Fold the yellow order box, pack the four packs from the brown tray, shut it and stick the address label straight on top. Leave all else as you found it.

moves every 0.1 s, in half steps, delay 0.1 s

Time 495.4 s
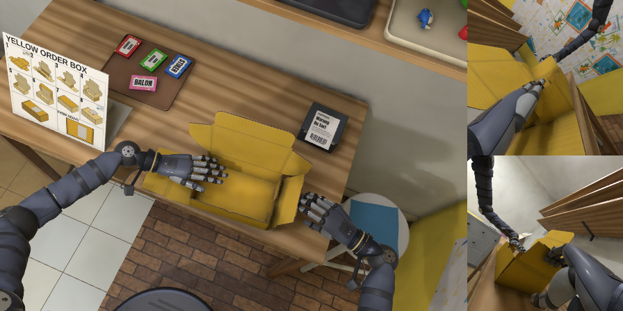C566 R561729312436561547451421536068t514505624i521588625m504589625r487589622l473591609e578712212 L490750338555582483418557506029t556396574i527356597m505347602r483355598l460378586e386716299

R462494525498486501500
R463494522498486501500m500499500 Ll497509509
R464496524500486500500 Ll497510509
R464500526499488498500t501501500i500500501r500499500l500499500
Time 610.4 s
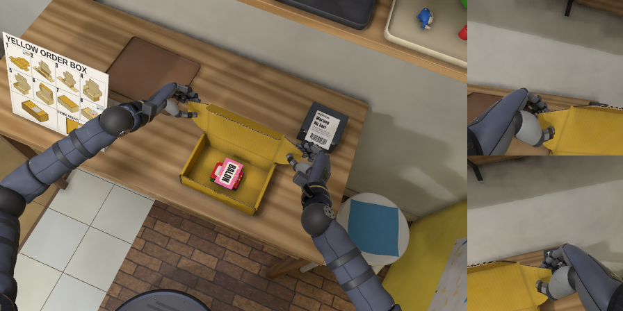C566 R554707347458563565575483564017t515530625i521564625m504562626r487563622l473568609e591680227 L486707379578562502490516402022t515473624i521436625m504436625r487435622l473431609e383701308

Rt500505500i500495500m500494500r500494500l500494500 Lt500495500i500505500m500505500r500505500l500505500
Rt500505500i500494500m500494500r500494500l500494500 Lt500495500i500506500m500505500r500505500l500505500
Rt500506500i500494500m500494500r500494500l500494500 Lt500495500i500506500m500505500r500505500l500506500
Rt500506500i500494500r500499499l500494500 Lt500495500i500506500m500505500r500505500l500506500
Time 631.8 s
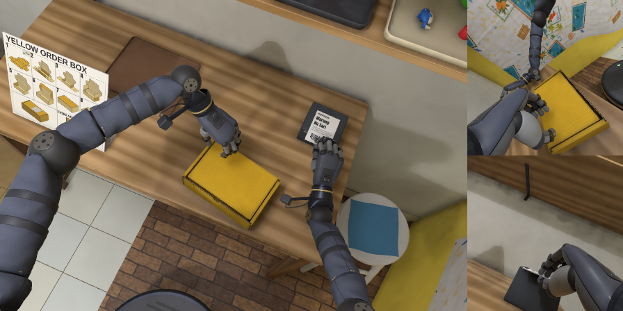C566 R578732367505541591518410539002t515537624i521553625m504556625r487557622l472555610e575695246 L503715353500600500417500556034t515477624i521428625m504429625r488428622l473425609e420668325

R501492502
R499482504
R501472504502502499500t500502500i500499500l500499500
R502468506
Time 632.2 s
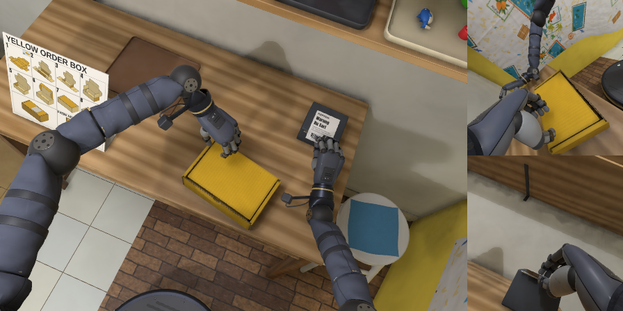C566 R578730367505541591519410539000t515538623i521553625m504553625r487556621l473551609e576694246 L503715353500600500417500556034t515477624i521428625m504429625r488428622l473425609e420668325

R502466506503500497500t500500501i500503501m500503500l499504500
R502464506505498496500l500507500
R499508498499500502500i500503500
Rt501500500l500504500
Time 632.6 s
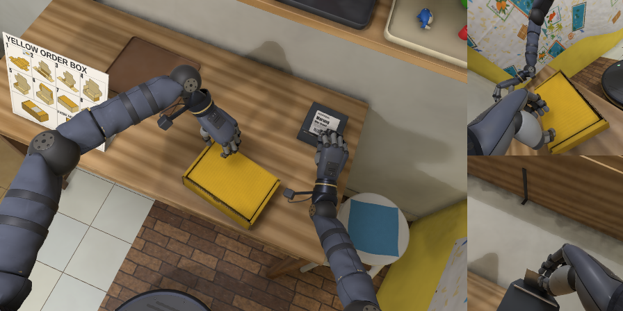C566 R579723369505538592517409537002t514538625i521555626m504556625r487556621l473556609e578691245 L503715353500600500417500556034t515477624i521428625m504429625r488428622l473425609e420668325

hold
hold
hold
hold
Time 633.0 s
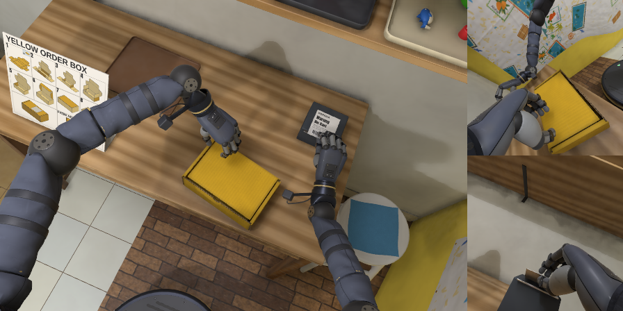C566 R578726368505540591519410539003t515538624i521556625m504556625r487556621l473558609e577692245 L503715353500600500417500556034t515477624i521428625m504429625r488428622l473425609e420668325

hold
Ri500496500m500495500r500496500l500495500
hold
R500494500i500495500m500495500r500496500
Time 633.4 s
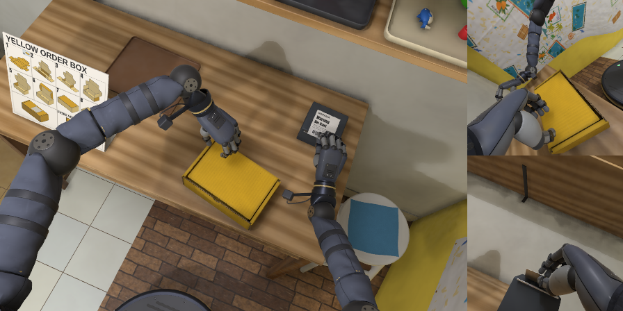C566 R578726368505540591519410539001t515538624i521554625m504554625r487554621l472556610e577692245 L503715353500600500417500556034t515477624i521428625m504429625r488428622l473425609e420668325

R501482502503500497500t500503499i500500499m500501500r500496500l500496500
R501468502505500496500t500505498i500500499m500501499
R501460502509500495500t500507498i500500499m500500499r500497500l500497500
R502454499513500494500t500504499i500498499r500498500
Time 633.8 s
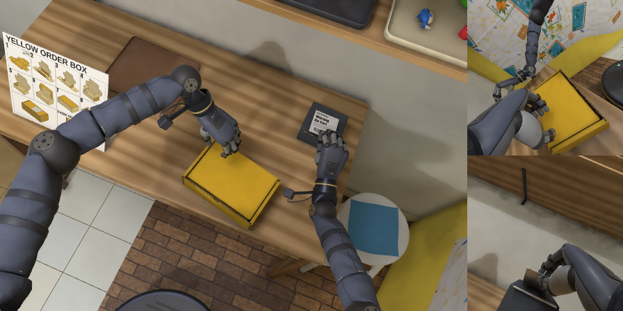C566 R579721368506538592517408536000t515540624i521553625m504553625r487549621l472551610e578691245 L503715353500600500417500556034t515477624i521428625m504429625r488428622l473425609e420668325

R498454494516500491500
R494458487518500490500
R487462479519500492500
R485468477517500493500
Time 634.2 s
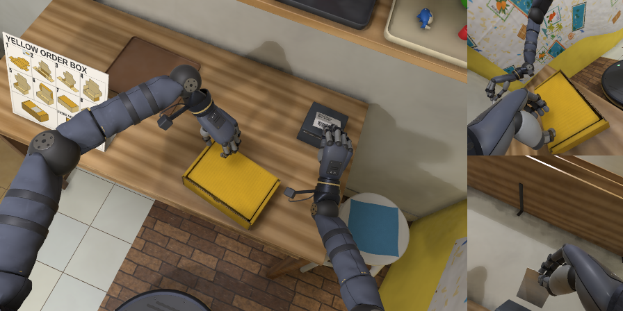C566 R578711367508525596511404524000t515540624i521553624m504553625r487548621l473550609e579690244 L503715353500600500417500556034t515477624i521428625m504429625r488428622l473425609e420668325

R492482486
R499494496
hold
hold
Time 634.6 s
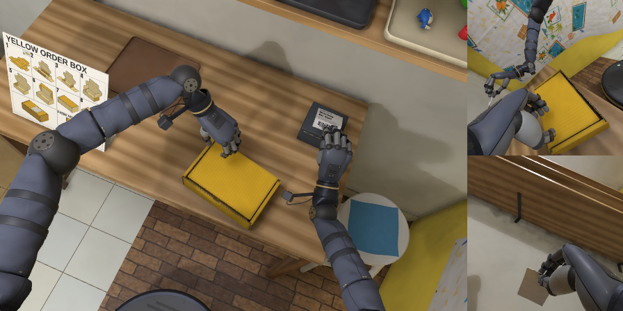C566 R576708364509520598509402519000t515540624i521553624m504553625r487548621l473550609e581690242 L503715353500600500417500556034t515477624i521428625m504429625r488428622l473425609e420668325

hold
hold
R498498499
R496498499 L498498499
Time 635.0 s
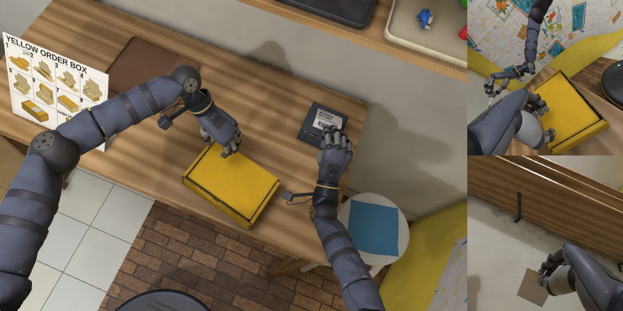C566 R576708364509520598508402519000t515540624i521553624m504553625r487548621l473550609e581690242 L503715353500600500417500556034t515477624i521428625m504429625r488428622l473425609e420668325

hold
hold
R494500495
R468500478500502500500e509500487
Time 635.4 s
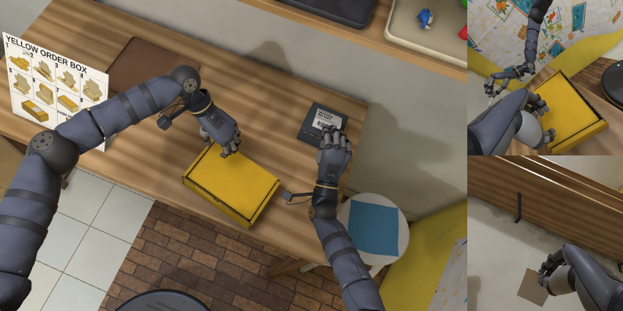C566 R576707364509520598508402519000t515540624i521553624m504553625r487548621l473550609e581690242 L502715353500600500417500556034t515477624i521428625m504429625r488428622l473425609e420668325

R440502462500506500500e510506478
R426502455500508500500
R422500457502508499500
R425500458502506499500 L500500500
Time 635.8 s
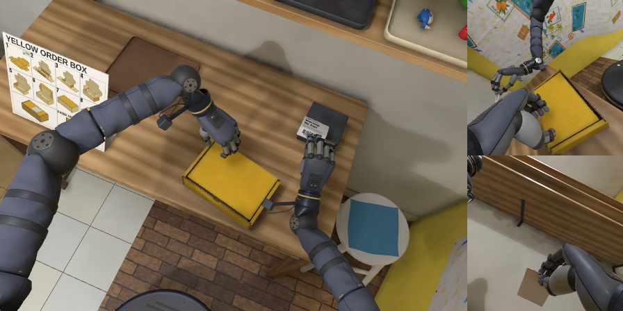C566 R563708356513520597509402519000t515540624i521553624m504553625r487548621l473550609e582692237 L502715353500600500417500556034t515477624i521428625m504429625r488428622l473425609e420668325

R425502458500506500500
R422504457500508500500i499498500m501498499e489522497
R420504455500508500500e484524503
R420506457500506500500e480528504
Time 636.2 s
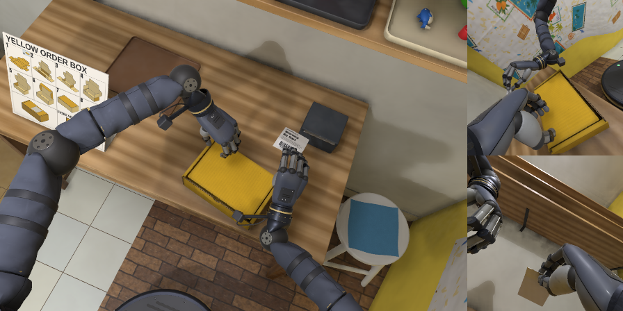C566 R546708346519520596510402518000t515540624i521553625m504553625r487548621l473550609e581697235 L502715353500600500417500556034t515477624i521428625m504429625r488428622l473425609e420668325

R422508457500506500500i500497499e475532506 L500500500
R423508459502506499500e471534509
R423508460502506499500e466534512
R424516462500504500500e464536511
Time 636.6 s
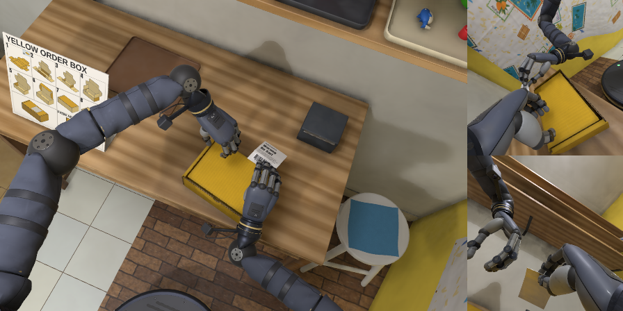C566 R529710337524519595511402517000t515540624i521553625m505552625r487548621l473550609e575704236 L502715353500600500417500556034t515477624i521428625m504429625r488428622l473425609e420668325

R429524465500502500500t501503499e461538510
R443522471e468530505
R463518480
R482512489
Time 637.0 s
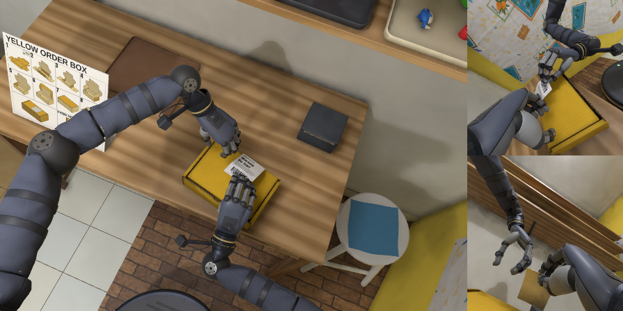C566 R515714330526519595511402517000t515539624i521552625m505552625r487548621l473550609e568711238 L502715353500600500417500556034t515477624i521428625m504429625r488428622l473425609e420668325

hold
R500500500
hold
R502500499 L502500499
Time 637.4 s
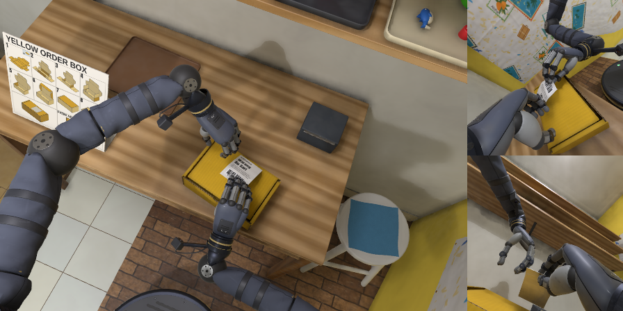C566 R513715329525519595511402517000t515539624i521552625m505552625r487548621l473550609e566713238 L502715353500600500417500556034t515477624i521428625m504429625r488428622l473425609e420668325

R503510497498496501500 L507504496
R504522493495494504500 L514510492
R503526489490496507500 L518510490
R499524490483498512500 L517510493500502500500
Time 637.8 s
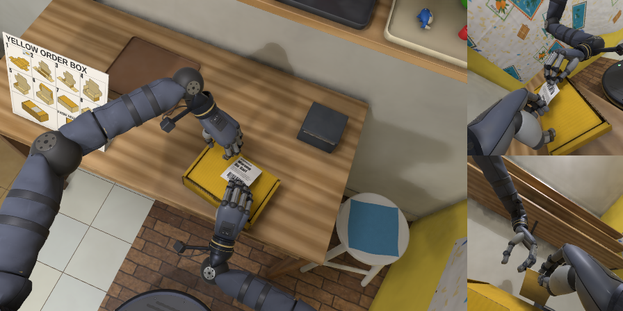C566 R514719328522522595513403520000t515539624i521552625m505552625r487548621l473550609e567713237 L505716352500600500417500556034t515477624i521428625m504429625r488428622l473425609e421669325

R496518493479498513500 L514510492
R494516493479500513500 L514508492
R493516492479500515500e501500498 L516508491
R493514492479500515500e502500499 L516510491
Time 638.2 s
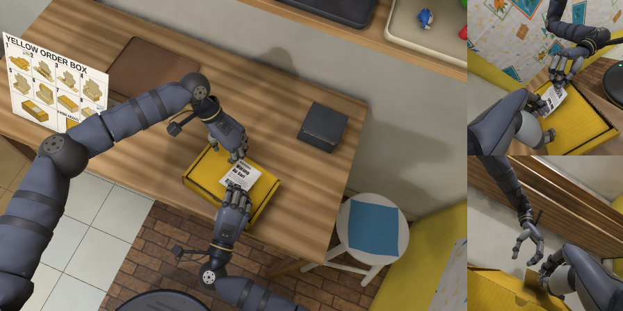C566 R513724326519539590522409535000t515539624i521552625m505552625r487548621l473550609e568714234 L508718350500600500418500557034t515477624i521428625m504429625r488428622l473425609e424670324

R496514493479500513500e501500498 L516510491
R496514495481500512500e501500498 L517508493
R497508497488500508500 L511504495
hold
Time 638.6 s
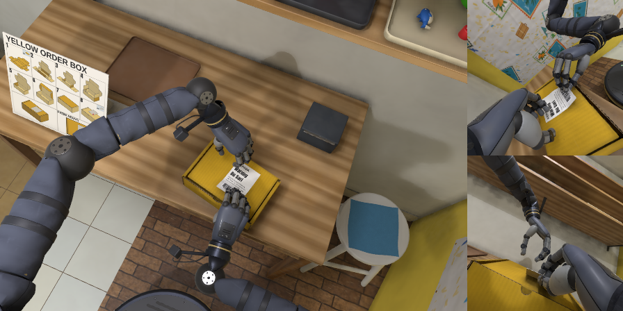C566 R512727324514553584531417547000t515539624i521552625m505552625r487548621l473550609e568713234 L512720348500600500418500557034t515477624i521428625m504429625r488428622l473425609e427671323

R499500498
hold
hold
hold
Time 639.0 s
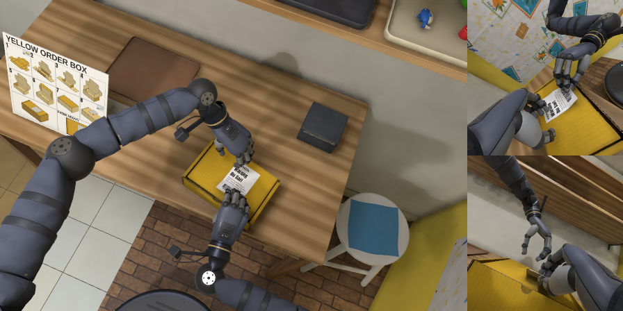C566 R512727324514554583531418548000t515539624i521552625m505552625r487548622l473550609e568713234 L512721348500600500418500557034t515477624i521428625m504429625r488428622l473425609e427671323

hold
R502500499
hold
hold
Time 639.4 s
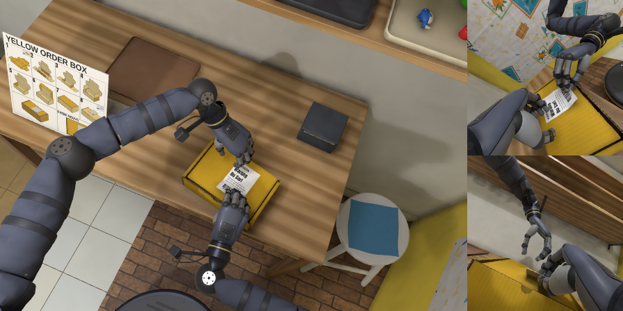C566 R512728324514554583531418548000t516539624i521552625m505552625r487548622l473550609e568713234 L512721348500600500418500557034t515477624i521428625m504429625r488428622l473425609e427671323

hold
L517508487
L534518475
L541522471
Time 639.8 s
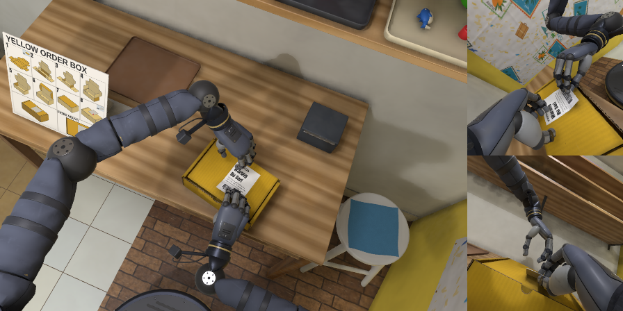C566 R512727324514554583531418548000t515539624i521552625m505552625r487548622l473550609e568713233 L514722346500600500418500557034t515477624i521428625m504429625r488428622l473425609e428671323

L541522475
L530528483
L518534490
L507530496
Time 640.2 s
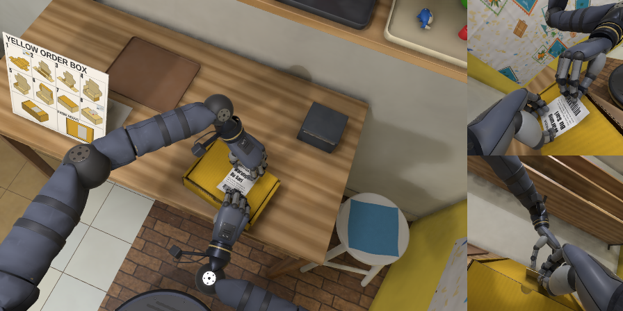C566 R512727324514554583531418548000t516539624i521552625m505552625r487548622l473550609e568713233 L522728342500600500418500557034t515477624i521428625m504429625r488428622l473425609e435674321

L501520496500502500500e504502499
L499516498m500499500
hold
Lm500498501
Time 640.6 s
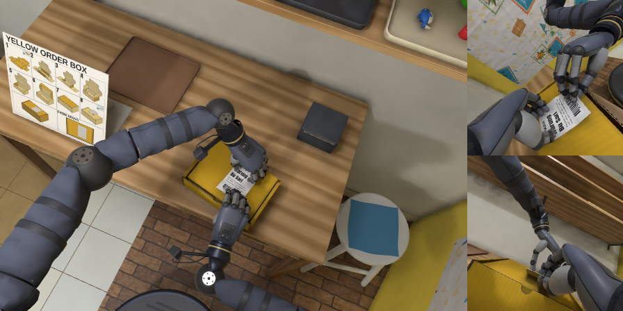C566 R512727324514554583531418548000t515539624i521552625m505552625r487548622l473550609e568713233 L522730341500600500418500558034t515479624i521429625m504430625r488428622l473426609e437675320

L498514501
R501500502 Lm499498501
Lm499497501
R501500504
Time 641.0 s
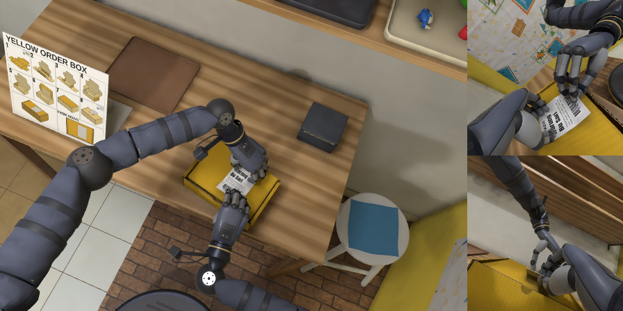C566 R512727324514554583531418548000t515539624i521552625m505552625r487548622l473550609e568713233 L522730341500600500418500558034t515479624i521429625m504430625r488428622l473426609e437675320

Lt501498501
hold
hold
Lm500497501
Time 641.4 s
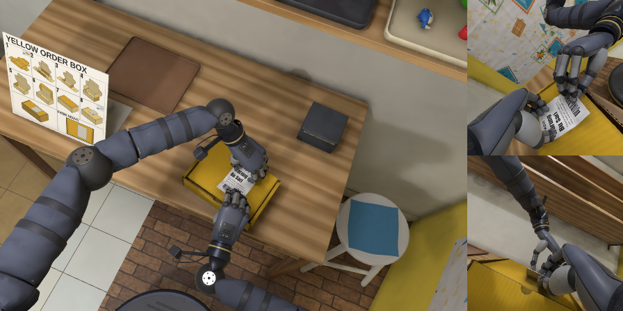C566 R512727324514554583531418548000t515539624i521552625m505552625r487548622l473550609e568713233 L522729341500600500418500558034t515478625i521429625m503429625r488428622l473426609e436675320

hold
R501500504t500502500i500499500m500499500
R502498506t501500500i500499500m500499500
R504496505t500498500i500502500m500502500r500502500l500502500 Lm501498501
R504494505t500497500i500503500m500504500r500503500l500503500
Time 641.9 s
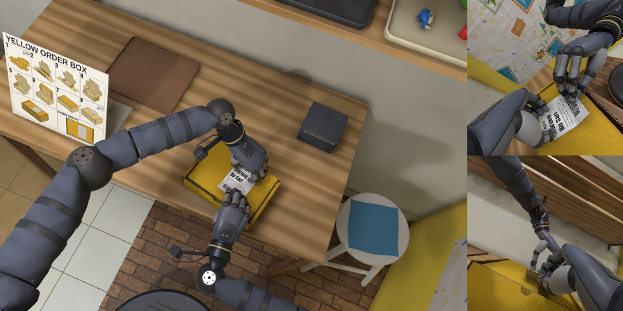C566 R512727324514554583531418548000t515539624i521552625m505552625r487548622l473550609e568713234 L522729341500600500418499558034t515478625i521429625m504429625r488428622l473426609e437675320

R502496499t500500499i500501500m500501500r500501500l500501500 Lt501499499
R495498489t500499500i500501500m500501500r500501500l500501500
R488498472t500492500i500508500m500508500r500511500l500508500
R479494456t500490500i500509500r500511500l500514500 Lm500497502
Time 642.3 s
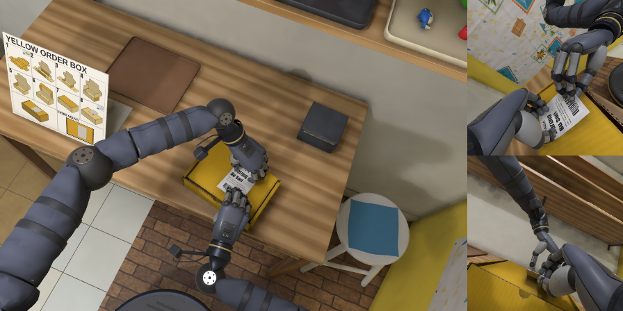C566 R512726324514554583531418548002t515537624i521554625m505554625r487550622l473552609e569713233 L522730341500600500418500558034t516478624i521429625m504429625r488428622l473426609e437675320

R479486437t502490500i500509501m500508501e501508481 Lt498499500m499497502
R487478422i500506501m500505501r500508500e510504472
R506474423i500505500m500506500r500508500l500507500e520498463 Lt497501501
R520470427t500499500e527490458
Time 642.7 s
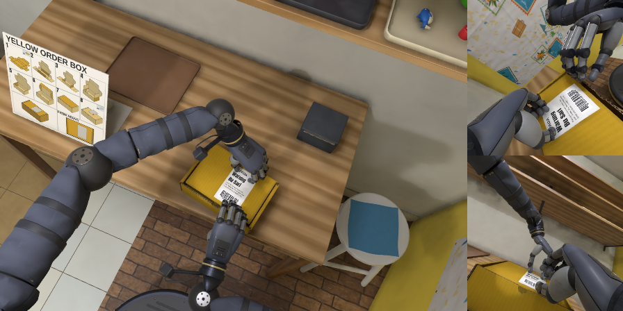C566 R508723311514554583531418548023t515526624i521564626m504564625r487562622l473565609e569715229 L522729341501600500418501558032t517476624i521429625m504429625r488428622l473426609e436675320

R526468440t500499500i500504500m500504500r500505500l500505500e530482462 Lt497502501
R524472455
R517482474 Lt496503500
R508492491
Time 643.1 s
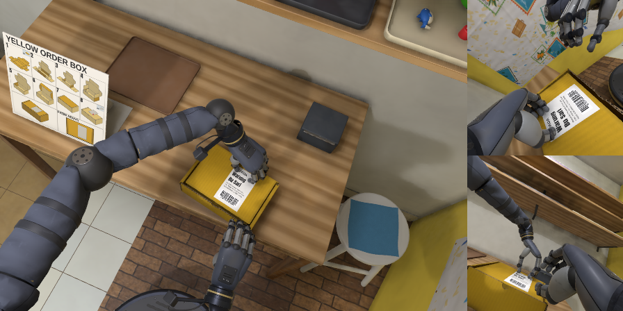C566 R512716297514554583531418548029t515525624i521569626m504569625r487570622l473571610e576712220 L522729341500600500418500558032t517476624i521428625m504429625r488428622l473426609e436675320

hold
Lt496503500
Lt496504500
Lm500496502
Lt496504501
R501504504
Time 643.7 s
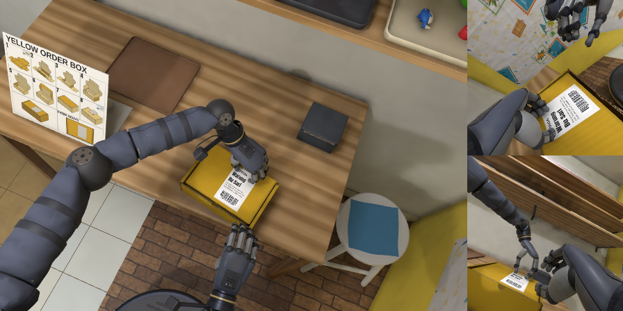C566 R513715295514554583531418548030t515524624i521569626m504569625r487570622l473571610e576711219 L523729341501600500418501558033t515477624i521428625m504429625r488428622l473426609e436675320

hold
hold
hold
R490520503494506495500t500503500i500497500m500499500r500498500l500499500 L493498492501496502500
R482538501489510491500t500504499i500497499r500497500l500498500 L489482476501494502500t497505500
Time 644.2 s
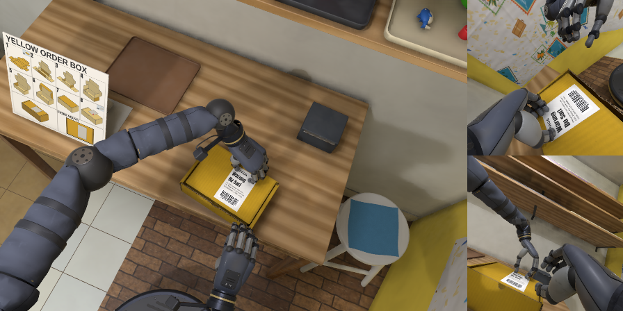C566 R513715295514554583531418548030t515524624i521569626m504569625r487570622l473571610e576711219 L522729341500600500418500558033t515477625i521428625m504429625r488428622l473426609e436675320

R474542497486510489500t500501500i500498500 L478484461500496500500t501501500
R471540494486510489500t500503500i500498500m500498500r500497500l500497500 L469496453499498498500t503498500m500502499
R474538497487510491500t500499500i500501500m499500500 L475518466m500503498
R476538503487510491500t500503500i500498500m500498500r500497500l500497500e452536500 L489530484
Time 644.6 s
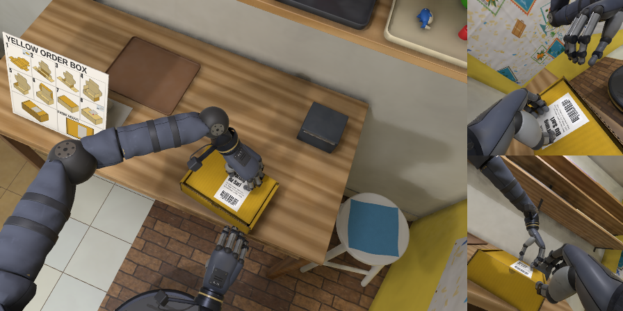C566 R509724295524560576529420553025t515527624i521567625m504568625r487567622l473569610e568719222 L518727333500600501416500555038t513480625i521428625m504426627r488428622l473426609e426675323

R481540514489510493500t499501500i500497500m500497500e453534497 L499524496t501499499
R484540524492508494500t500502500i500498500m500499500r500497500l500497500e456530499 L497512497t500498499
R488536531495506497500t500503500i500498500m500499500 L493496490
R489530534498506499500i500497500m500495500r500498500l500497500 L485480479
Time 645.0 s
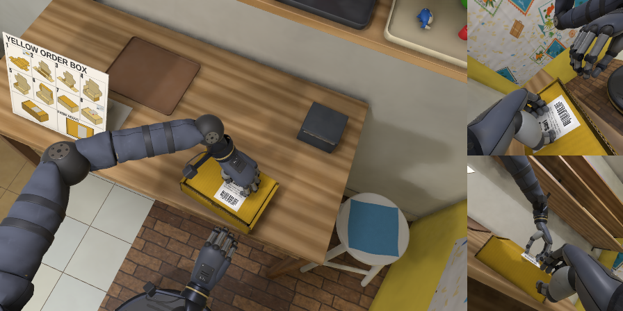C566 R504733297533564569528423557020t515529624i521564625m504565625r487564622l473566610e558726222 L517730331500600501416500555036t514480624i521429625m504429625r488428622l473426609e424676323

R491524534500504500500t500501500i500499500m500498500 L478482469t501496500i500502500m500501500e469486507
R492522530500504500500t500503499i500497499r500498500 L473498460t501500500i500501500m500501500
R493516525t500501501i500498500m500498500r500499500 L481520470m500500501
R495510518t500501500m500498500 L492532488t500502500i500499500m500499500
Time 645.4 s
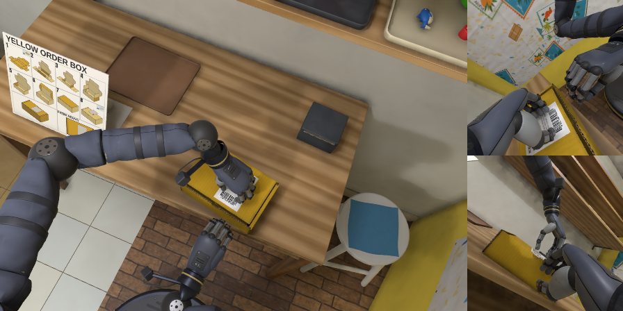C566 R503739305536564567530424557016t515532624i521562625m504563625r487562622l473563610e552728225 L512728324500600501416500555032t515476624i521430625m504429625r488428622l473426609e417675324

R501506510t500501500i500499500 L498524499
L498516501
Rt500504499i500498499m500499499
Rt499500500i501500500m500499500 Lt499500501m500499501
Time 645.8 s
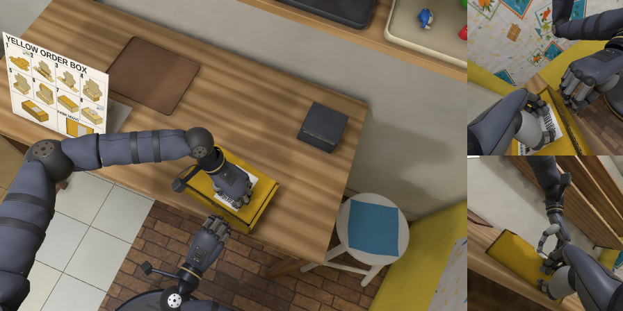C566 R502740307536564567530424557012t516533624i521560625m504561625r487561621l473563610e551729226 L511730323501600501416500555033t515478624i521429625m504429625r488428622l473426609e416676324

Rt500502500i500499500m500499500
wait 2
Rt500498501i500501501
L497498503m500498501
L494466502498500501500t499501500i500499500
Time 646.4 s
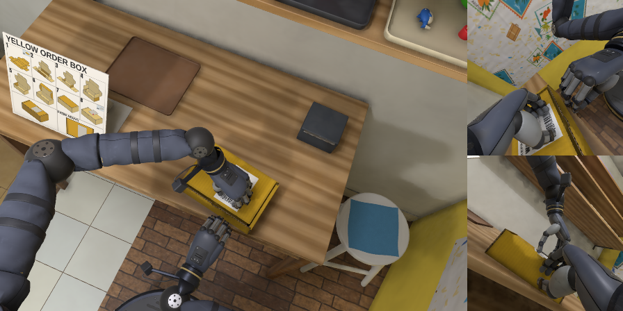C566 R502740307536564567530424557010t515535624i521559625m504560625r487561621l473563610e551729226 L511730323500600501416500555033t515477625i521429625m504429625r488428622l473426609e416676324

R503500510 L481442508498496499500t500505500i500495500m500494500r500495500l500496500
R508498520 L458442515498492494500m500496500e447472505
R513500529 L439460518496490493500t500507500i500493500m500494500r500493500l500494500e427480501
R517500535 L429472521496490493500t500507500i500494500m500494500r500494500l500494500
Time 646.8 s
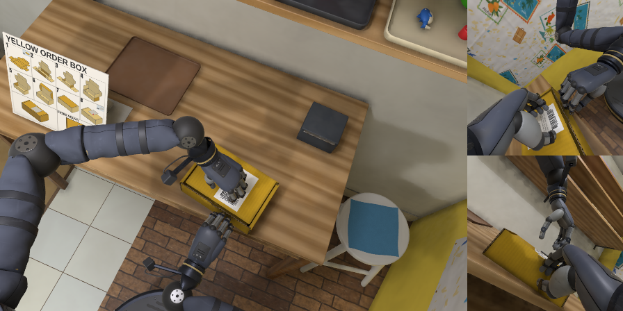C566 R504740310536565567530424557011t515533625i521560626m504560625r487561621l473563610e551728227 L505720325502600499414502551043t515482625i521424625m504424626r488424622l473422609e409672325

R517500535 L427478522496488493500t500506500i500494500m500494500r500494500l500494500
R518500532e507490517 L428478524496488493500t501508500i500492500m500492500r500492500l500494500
R516500525m500501501e507490515 L428478524496488493500i500495500m500495500l500495500
R512500519e505492509 L426478526496488493500t500509500i500491500m500491500r500491500l500494499
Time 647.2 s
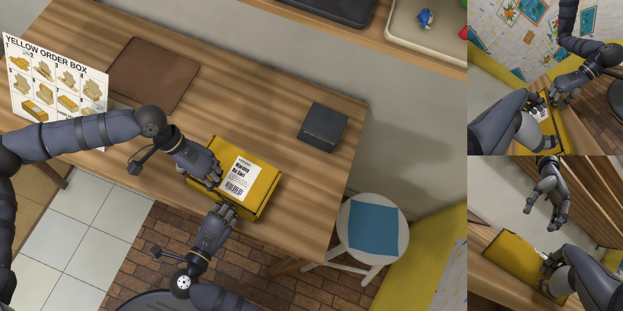C566 R508740318536565567530424557011t515533625i521560626m504560625r487561621l473563610e553726230 L489714330508600497410509543060t515490625i521416625m504415626r487415622l473414610e391671323

R498494494t500494500i500506500m500508501r500505500l500505500e499500498 L434482524496490495500t500506500i500495500m500495500r500495500
R475488453m500508500e493510485 L449484517497492497500t500507500i500493500m500493500r500493500l499493498
R472484427498496501500t500494500i500507500r500506500l500506500e500512473 L469488509498496499500
R488478426499492502500t500488500i500512500m500510500r500511500l500511500e521502465
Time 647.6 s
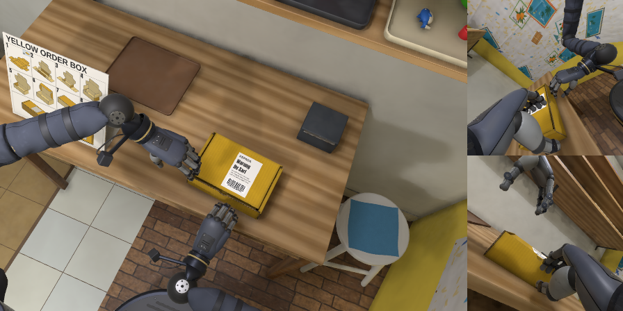C566 R505739312536565567530424557022t515528625i521565626m504567626r487565621l473568610e553726230 L476710335513599495408514536076t515499625i521408625m504408626r487407622l473407608e377670318

R508478435497488503500t500494500i500506500m500504500r500506500l500506500e540490461
R521480444494486502500t500488500i500511500m500511500r500512500l500511499e551480460 Ll500498499
R522482449494486502500t500497500i500502500m500503500r500503500l500503499e551474462 L500500500
R520482454494488502500t500490500i500510500m500510500r500510500l500510500
